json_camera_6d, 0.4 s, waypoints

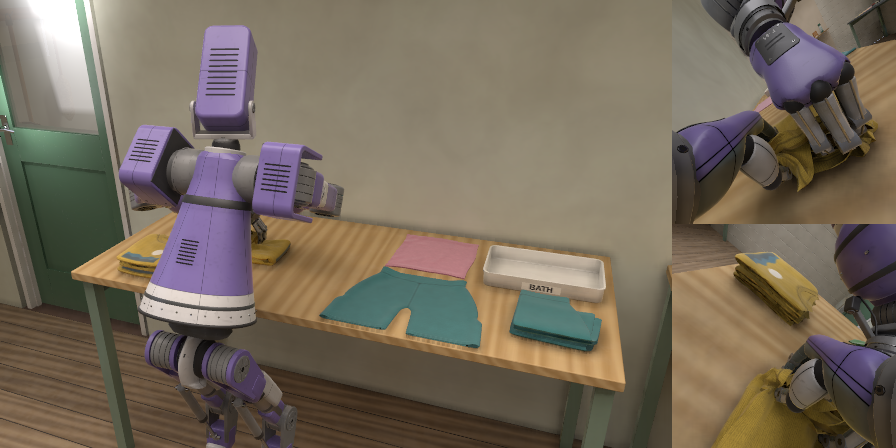R -322 90 1963, 15 92 36, -95 2 32, 5, tips 16 39 122, 21 59 125, 4 59 124, -13 56 122. L -288 64 2047, 32 90 31, -92 21 35, 10, tips 16 -40 121, 21 -65 124, 4 -65 124, -12 -65 122. Base. Camera 879, -1 -92 -39
{"right": {"position": [-0.322, 0.090, 1.963], "rotation": [-0.285, 0.388, -0.876, -0.947, 0.025, 0.319], "gripper": 0.005, "thumb": [0.016, 0.039, 0.122], "index": [0.021, 0.059, 0.125], "middle": [0.004, 0.059, 0.124], "ring": [-0.013, 0.056, 0.122]}, "left": {"position": [-0.288, 0.064, 2.047], "rotation": [-0.248, 0.389, -0.887, -0.916, 0.205, 0.346], "gripper": 0.010, "thumb": [0.016, -0.040, 0.121], "index": [0.021, -0.065, 0.124], "middle": [0.004, -0.065, 0.124], "ring": [-0.012, -0.065, 0.122]}, "base": [0.000, 0.000, 0.000]}

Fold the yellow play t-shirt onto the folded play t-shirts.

{"right": {"position": [-0.322, 0.090, 1.964], "rotation": [-0.285, 0.382, -0.879, -0.948, 0.021, 0.316], "gripper": 0.000, "thumb": [0.017, 0.053, 0.117], "index": [0.020, 0.048, 0.121], "middle": [0.004, 0.055, 0.122], "ring": [-0.013, 0.055, 0.122]}, "left": {"position": [-0.284, 0.067, 2.047], "rotation": [-0.247, 0.387, -0.889, -0.893, 0.266, 0.363], "gripper": 0.000, "thumb": [0.017, -0.049, 0.117], "index": [0.020, -0.054, 0.121], "middle": [0.004, -0.061, 0.123], "ring": [-0.012, -0.060, 0.122]}, "base": [0.000, 0.000, 0.000]}
